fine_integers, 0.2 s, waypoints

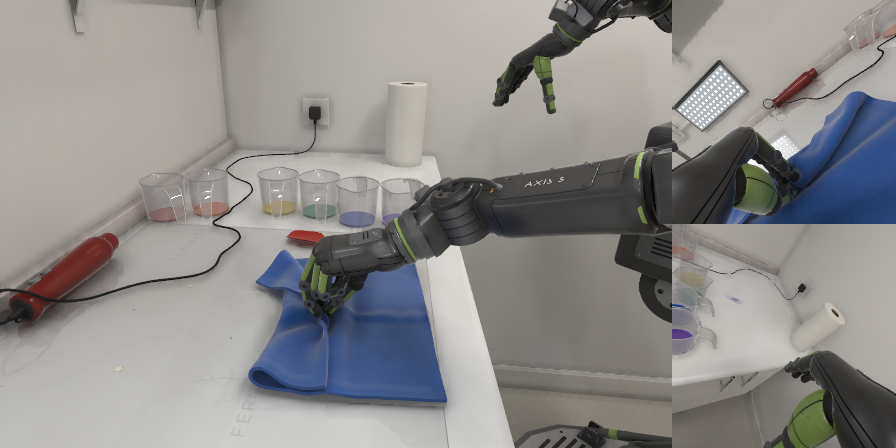R 354 62 1135, 0 0 -100, 100 0 0, 96, tips 15 -12 123, 21 106 124, 4 106 125, -13 107 122, -28 104 102. L 264 639 936, 23 28 -93, -60 -71 -37, 0, tips 14 -36 125, 25 -49 125, 6 -51 126, -10 -42 57, -22 -42 51. Camera -162 945 1281, 72 -56 -40, -61 -79 0
35405,6197,113509,22189,22203,-10,9600,1492,-1201,12307,2112,10563,12425,394,10631,12533,-1256,10666,12163,-2816,10434,10224,26352,63860,93585,-26135,9554,-1714,0,1418,-3604,12474,2480,-4858,12521,560,-5053,12604,-984,-4238,5651,-2187,-4163,5134

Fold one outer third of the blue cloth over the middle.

35407,6177,113509,22204,22206,-11,9600,1492,-1200,12307,2112,10562,12425,393,10631,12533,-1256,10666,12164,-2816,10434,10224,26153,63664,93743,-26758,9793,-1366,2597,1518,-2104,12474,2580,-7058,12621,661,-6953,12604,-984,-4138,6251,-2087,-3963,5834
